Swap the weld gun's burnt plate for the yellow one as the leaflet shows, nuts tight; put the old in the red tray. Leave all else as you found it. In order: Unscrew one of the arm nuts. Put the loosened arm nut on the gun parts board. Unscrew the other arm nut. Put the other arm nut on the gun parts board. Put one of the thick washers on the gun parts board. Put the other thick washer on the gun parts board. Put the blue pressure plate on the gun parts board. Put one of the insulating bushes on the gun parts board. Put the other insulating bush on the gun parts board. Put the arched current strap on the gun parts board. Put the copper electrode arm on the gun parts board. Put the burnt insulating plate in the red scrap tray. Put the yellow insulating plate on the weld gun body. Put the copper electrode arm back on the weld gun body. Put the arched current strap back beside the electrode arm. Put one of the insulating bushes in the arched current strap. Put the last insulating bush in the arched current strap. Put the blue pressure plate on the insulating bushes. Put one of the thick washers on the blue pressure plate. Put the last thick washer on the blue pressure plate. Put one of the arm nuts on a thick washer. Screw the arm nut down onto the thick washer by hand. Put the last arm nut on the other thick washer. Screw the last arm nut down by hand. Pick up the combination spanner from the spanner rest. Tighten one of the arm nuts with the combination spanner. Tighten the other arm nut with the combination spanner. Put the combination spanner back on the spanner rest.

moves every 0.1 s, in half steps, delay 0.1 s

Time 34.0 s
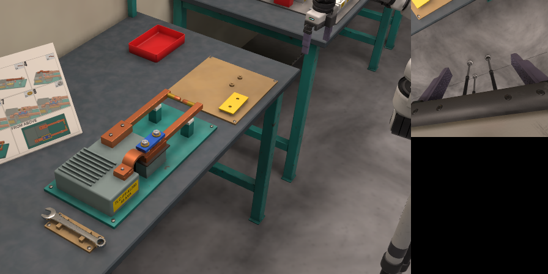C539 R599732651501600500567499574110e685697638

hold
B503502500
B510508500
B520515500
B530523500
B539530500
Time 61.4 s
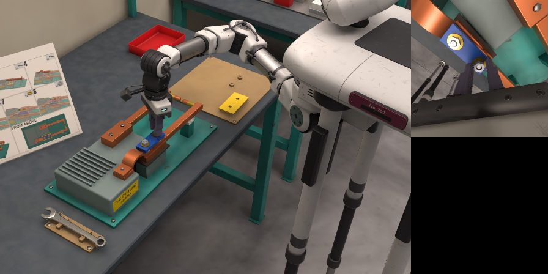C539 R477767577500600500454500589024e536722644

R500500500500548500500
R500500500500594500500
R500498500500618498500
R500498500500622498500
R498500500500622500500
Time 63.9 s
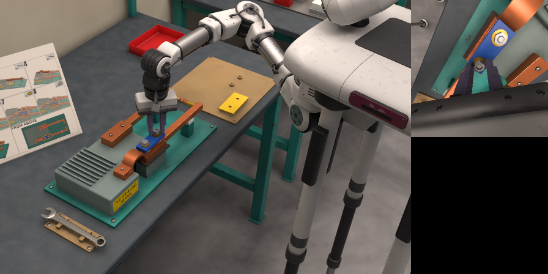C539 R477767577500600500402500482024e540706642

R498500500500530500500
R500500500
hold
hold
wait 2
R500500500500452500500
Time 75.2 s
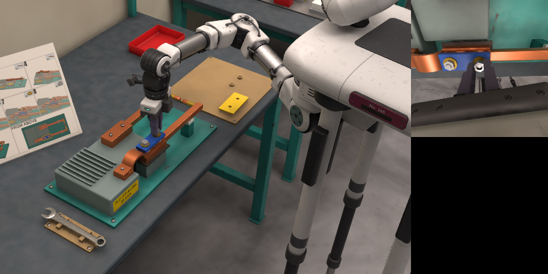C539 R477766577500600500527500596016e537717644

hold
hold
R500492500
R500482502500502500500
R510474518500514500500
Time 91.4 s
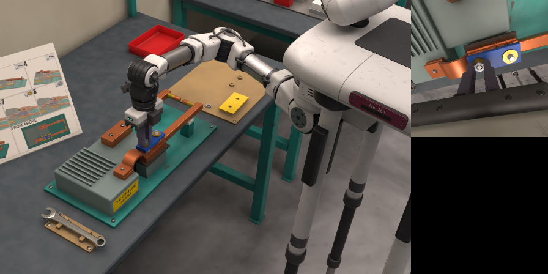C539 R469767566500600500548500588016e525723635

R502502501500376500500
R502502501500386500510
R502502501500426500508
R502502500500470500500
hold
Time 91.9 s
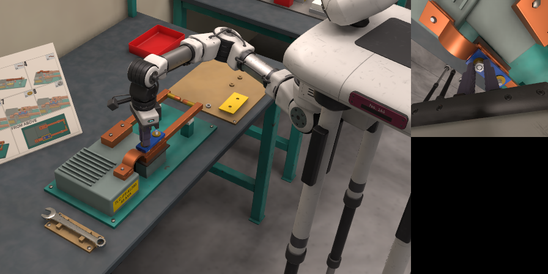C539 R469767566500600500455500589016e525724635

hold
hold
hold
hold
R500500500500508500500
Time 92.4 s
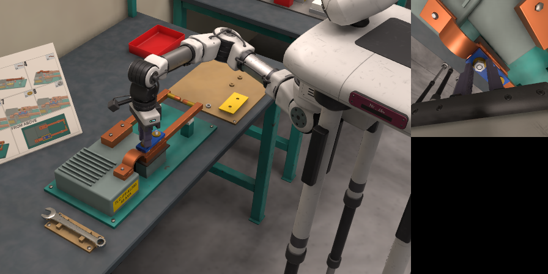C539 R470767566500600500453500588024e525724635

R500500500500548500500
R500500500500592500500
R500500500500618498500
R500500500500622498500
R500500500500622498500
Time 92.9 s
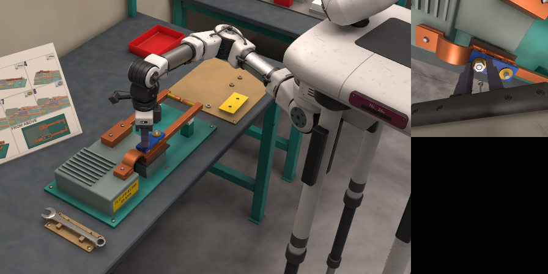C539 R470767566500600500505500600024e525721635

R500500500500622500500
R500498500500624500500e503480497
R500498500500624500500
R498500500500622500500
R500500500500622500500
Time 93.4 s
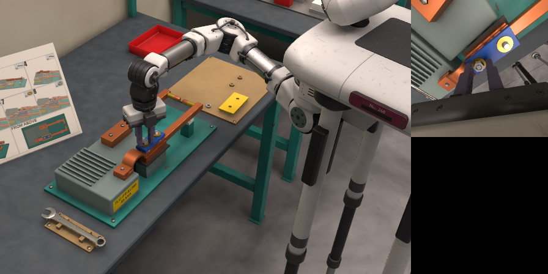C539 R470767566500600500591500541024e527716635

R500500500500622498500
R500500502500622498500
R500500500500622500500
R500500500500622500500
R500498500500622500500e502494500
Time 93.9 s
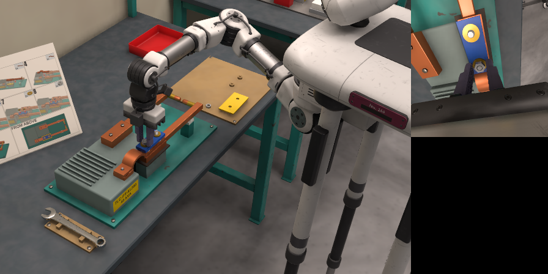C539 R470767566501600500579500438024e529708634

R498500500500624500500e500504502
R500500500500624500500e502496500
R500500500500622500500e500504502
R500498500500622500500
R500502500500622498500e498504500
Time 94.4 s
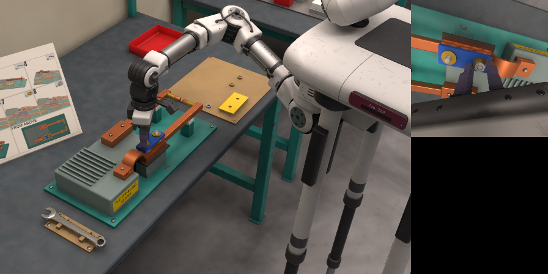C539 R470767566500600500481500402024e529706634

R500500500500622498500e498504500
R500500500500622500500
R500500500500622500500e500500500
R500500500500614500476e499506502
R500502500500574498500
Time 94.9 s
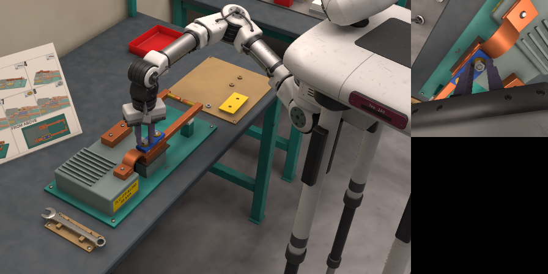C539 R470767566500600500404500471024e529705633

R500500500500530500500
hold
R500498500500500500500
hold
R500498500500492500500
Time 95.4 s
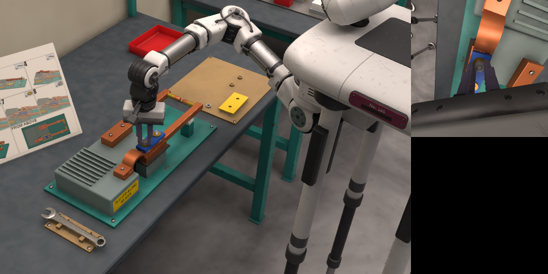C539 R470767566500600500400500504016e529706634

R500498500500452500500
R500500500500408500500
R502500500500382500500
R502500500500378500500
R502500500500378500500
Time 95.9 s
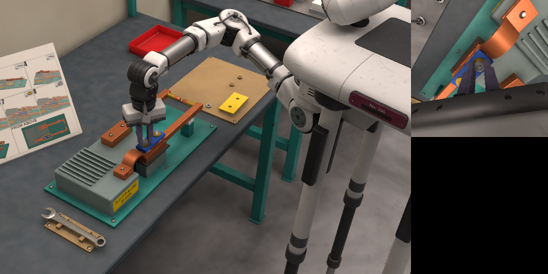C539 R469767566500600500412500452016e528710634

R502500500500378500500e493536506
R502500500500376500500
R502500500498376500500
R502500500498378500500
R502500501498378500500
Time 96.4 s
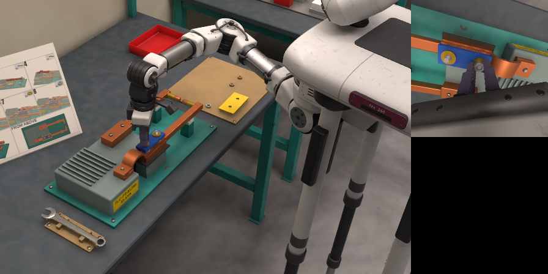C539 R469767566500600500503500400016e526717635

R502500501500378500500
R502500501500378500500
R502500501500378500500
R502500501500376502500e502492500
R502500501500376502500
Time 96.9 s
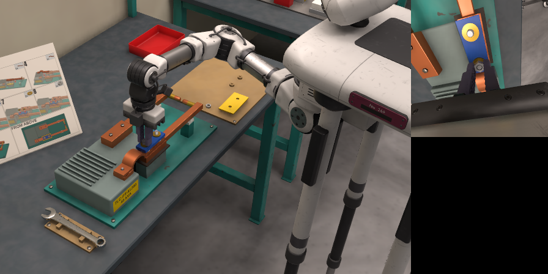C539 R469767565500600500590500456016e525723635

R502500501500378500500
R502500501500378500500
R502500501500378500500e502490500
R502500501500378500500e504484501
R502500501500378500500
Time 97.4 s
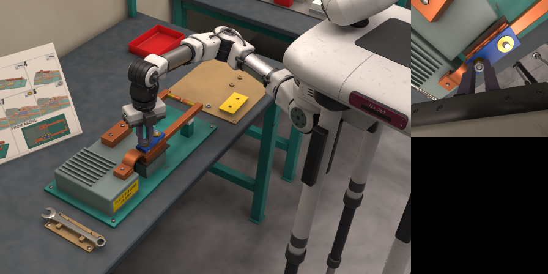C539 R469767566500600500580500559016e525723635

R502500501500376500500
R502500501500376500500e502496501
R500500500500378502500e504484501
R500500500500386502510
R502500500500426500508
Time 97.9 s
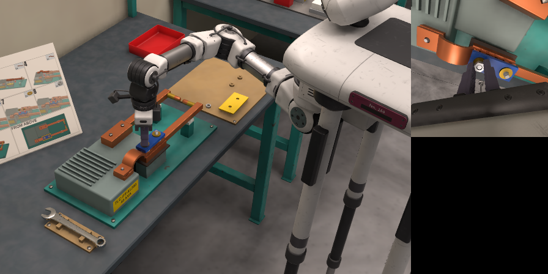C539 R469767566500600500484500599016e525721635

R502500501500470500500
hold
R500500500
hold
hold
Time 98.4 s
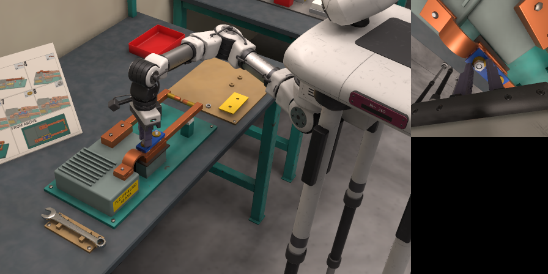C539 R470767566500600500453500588024e525722636

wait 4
R500500498
hold
hold
hold
R500500500500548500500
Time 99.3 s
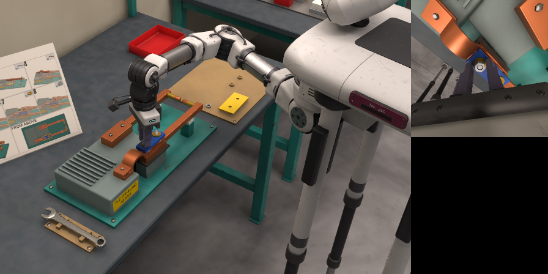C539 R469767565500600500453500588024e525722635

R500500500500598498500
R500500500500622498500
R500500502500622500500
R500500500500622500500
R500498500500622498500
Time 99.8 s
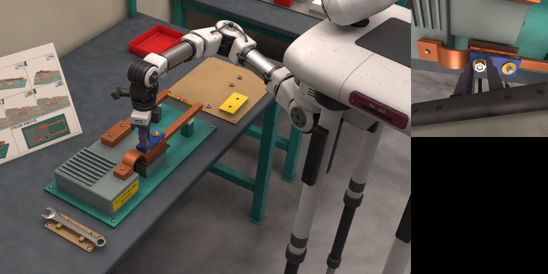C539 R469767565500600500527500596024e526718635

R498498500500622498500
R500500500500622500500
R500500500500622500500
R500500500500622500500
R500498500500624500500
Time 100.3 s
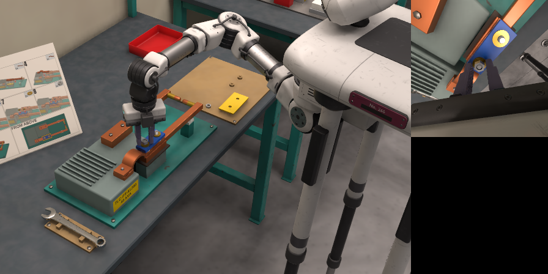C539 R470767565500600500598500521024e528710634

R500500500500624500500e507478496
R500500500500622498500e500500500
R500500500500622498500
R500500500500622500500e500504502
R500500500500622500500e500506502
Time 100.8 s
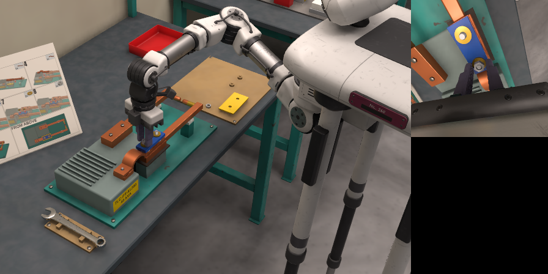C539 R469767565501600500563499423024e529706633

R500500500500622500500e502498501
R498500500500622500500e500502502
R500500500500622500500
R500500500500622498500e502494500
R500498500500624498500e498502500
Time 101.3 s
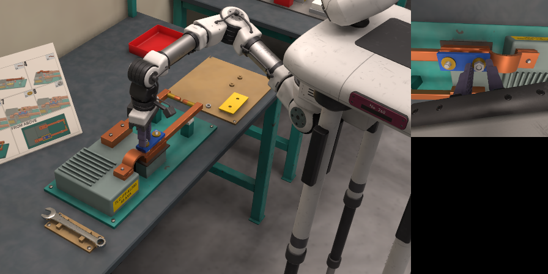C539 R469767565500600500461500408024e529706633

R500500500500624498500e500502502
R500502500500622500500e499510502
R500500500500614500476
R500500500500574500500e500498500
hold
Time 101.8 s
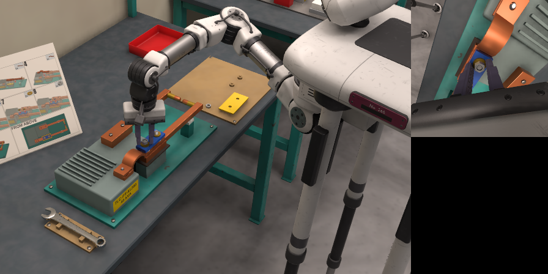C539 R470767565500600500400500491024e529706634

hold
R500500500500500500500
hold
R500500500500492500500
R500500500500452500500
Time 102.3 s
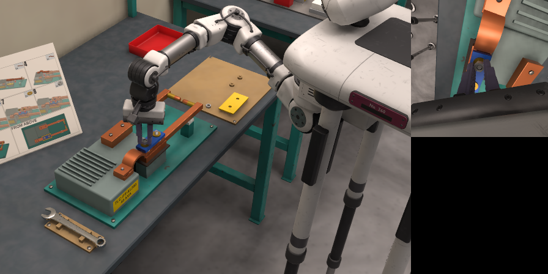C539 R469767565500600500400500504016e529706634

R500500500500408500500
R500500500500382500500
R500500500500378500500
R500502500500378500500
R500502500500378502500
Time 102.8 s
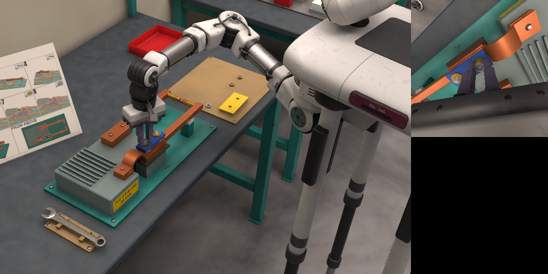C539 R470767565500600500425500434016e528711634

R500502500500378502500e493534504
R500502500500378500500
R500502500500376500500
R500502500500376500500
R500502500500378500500
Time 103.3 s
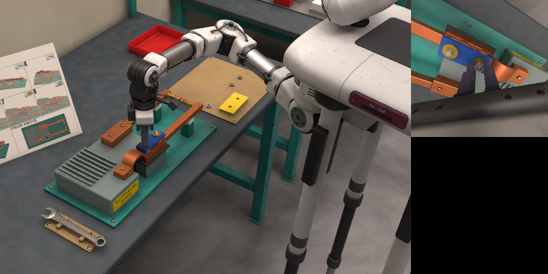C539 R469767566500600500524500403016e526719635

R500502498498378500500
R500502498498378500500e498512500
R500502498499378502500e505494503
R502502500499376502500
R502502500500376500500
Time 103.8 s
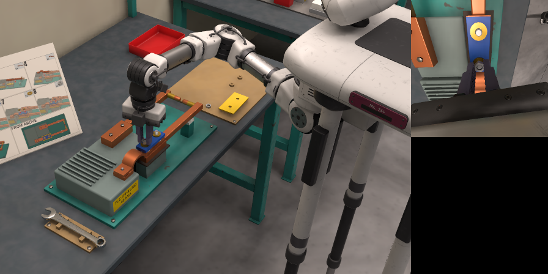C539 R469767566500600500597500476016e525721635

R501502498500378500500
R501502498500378500500e502488500
R501502498500376500500
R502502500500376500500
R502502500500378500500
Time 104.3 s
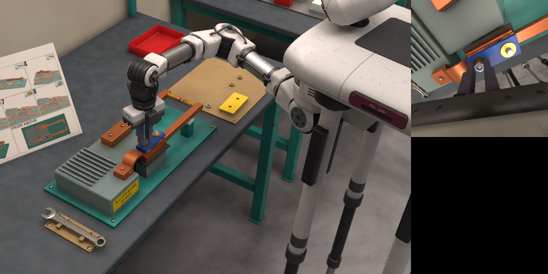C539 R469767566500600500566500575016e525721635

R502502500500378500500e502490500
R502502500500378500500e504484501
R502502500500386500510
R502502500500426500508
R502502500500470500500
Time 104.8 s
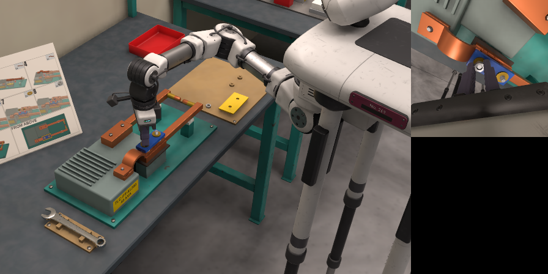C539 R469766566500600500466500594016e525721635

R502502500500494500500
hold
hold
R500500500500508500500
R500500500500548500500
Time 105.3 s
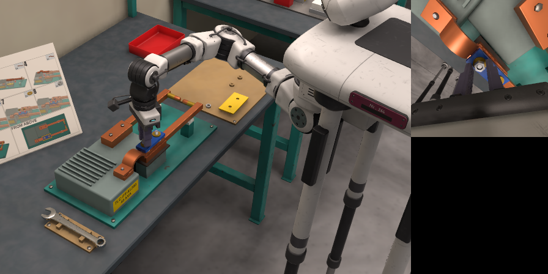C539 R470767566500600500453500588024e525722635

R500500500500594500500
R500498500500618498500
R500498500500622498500
R498500500500622500500
R500500500500622500500
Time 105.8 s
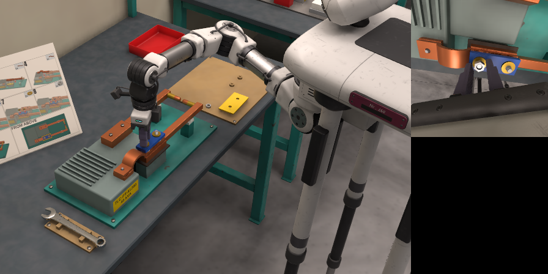C539 R470767566501600500527500596024e526718635

R500500500500622500500
R500500500500624500500
R500500500500624500500
R500500500500622500500
R500498500498622500500
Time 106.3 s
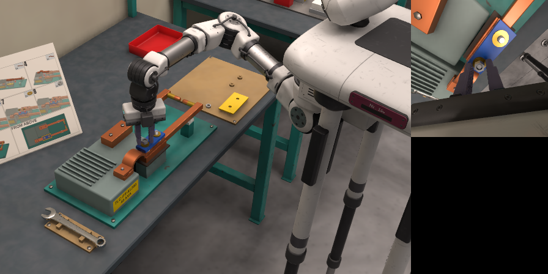C539 R470767566500600500598500520024e528710634

R500500500500622500500
R500500500500622498500e502496500
R498500500500622500500e498504500
R498500500500622500500e500504502
R500498500500622500500e500500500
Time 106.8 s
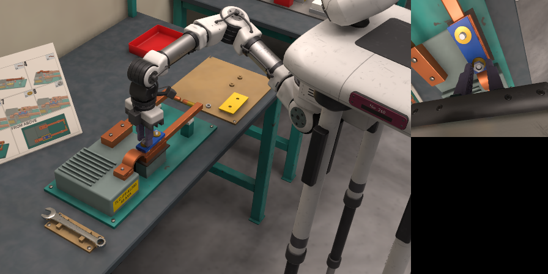C539 R470767565500600500564500423024e529706633

R501500498500624500500
R500500500500624500500e498504500
R500500500500622498500e499506502
R500502500498622499500e500502502
R500500500500622500500e500502500
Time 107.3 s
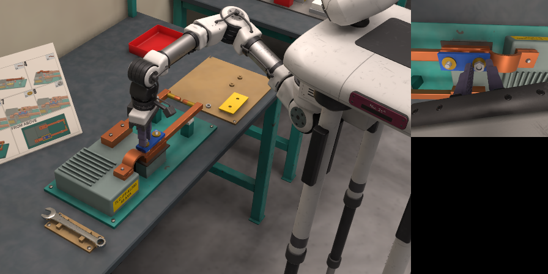C539 R470767565500600500461500408024e529706633

R500500500500622500500
R500500500500622498500e498504500
R500500502500614498476e498504500
R500500500500574500500
R500500500500530500500
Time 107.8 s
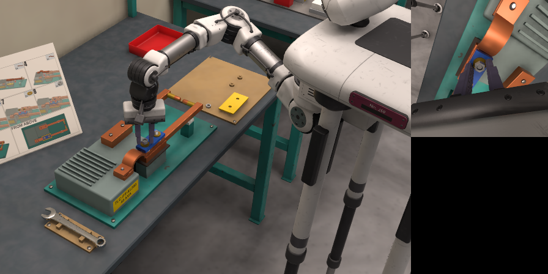C539 R470767565500600500400500490024e529706634

hold
R500500500
hold
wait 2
R500500500500452500500
R500500500500404500500
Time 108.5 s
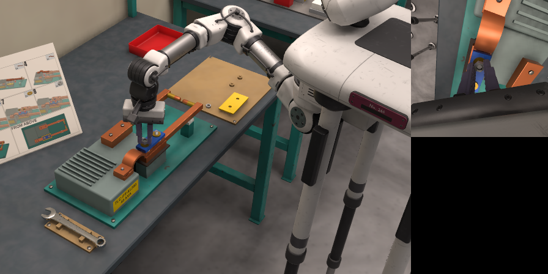C539 R469767566500600500400500504016e529705633

R500500500500380500500
R500500500500378500500e489538505
R500500500500376502500
R500500500500378502500
R500500500500378502500
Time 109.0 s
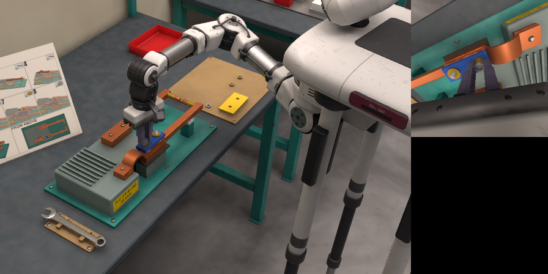C539 R469767566500600500441500419016e527713635

R500500500500378500500
R500500500500376500500
R500502500498378500500
R500502500499378502500
R500502500499378502500
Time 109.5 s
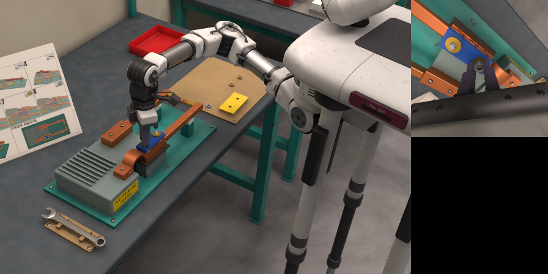C539 R469766566501600500545500410016e526719635

R500502498500376500500e500504502
R501502498500378500500e500494498
R501502498500378500500
R502502500500378500500
R502502500500376500500e500506502
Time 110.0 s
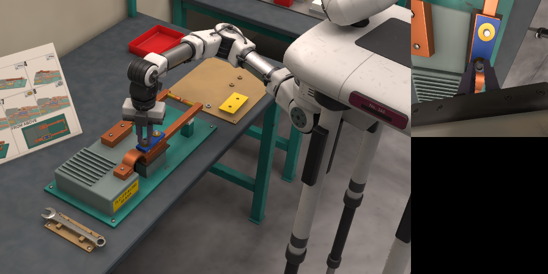C539 R469766566500600500600500498016e525721635

R502500500500376500500e505490503
R501502498498378500500
R501502498498378500500
R501502498500378500500e500500500
R502500500500376500500e504480499
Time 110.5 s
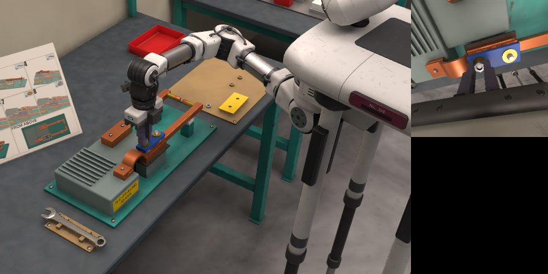C539 R469766566500600500548500588016e525723635

R502502500500376500500
R502502500500386500510
R502502500500426500508
R502502500500470500500
hold
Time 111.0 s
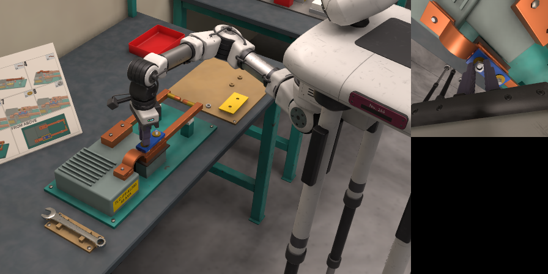C539 R469766566500600500455500589016e525722635

hold
hold
R500500500500508500500
R500498500500548500500
R500498500500594500500
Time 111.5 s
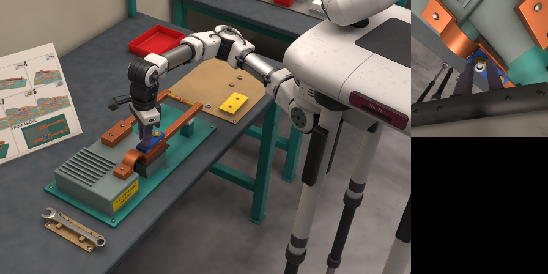C539 R470767565500600500455500589024e525722635

R500500500500618500500
R500500500500622500500
R500500500500622498500
R500498498498622500500
R498500500500622500500
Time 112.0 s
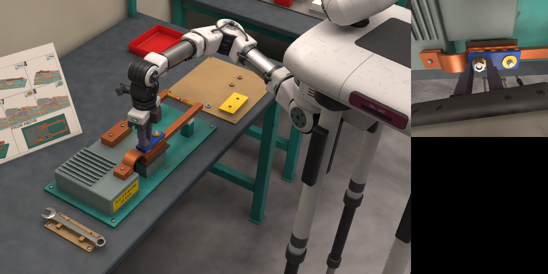C539 R470766565500600500547500588024e526717635

R500500500500622500500
R500500500500624498500
R500500500500624500500
R498500500500622500500
R500500500500622500500
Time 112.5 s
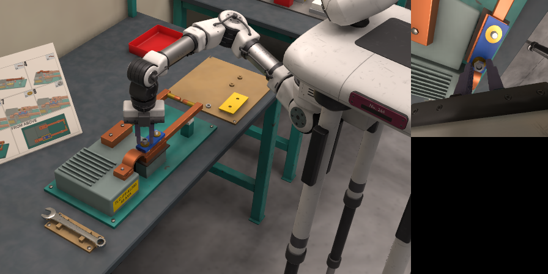C539 R469766565500600500600500499024e528709634

R500498500498622500500e504494501
R500498500500622500500e501504504
R500500500500622498500
R500500500500622500500e500502500
R500500500500622500500
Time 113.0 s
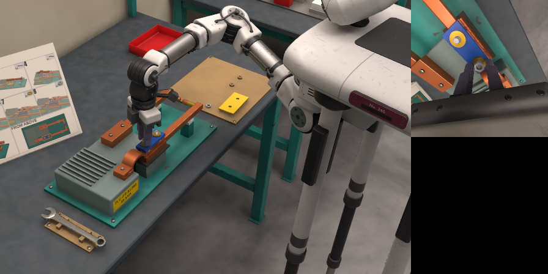C539 R469766565501600500545500411024e529705633

R500502500500624500500e499508502
R498500500500624500500e498504500
R500500500500622498500
R500500500500622498500e500502502
R500498500500622500500e500502502
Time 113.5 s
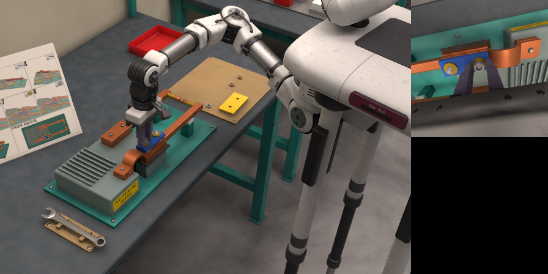C539 R469767565500600500442500419024e529705633

R502502500500622500500e497512503
R500500500500614500476e499508502
R500500500500574498500
R500500500500530498500
hold
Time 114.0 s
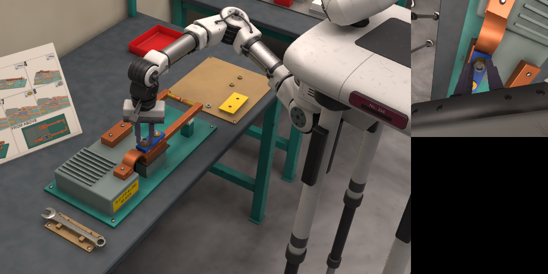C539 R469766565500600500400500501024e529707634

hold
hold
R500500500500492500500
R500500500500452500500
R500500500500408500500
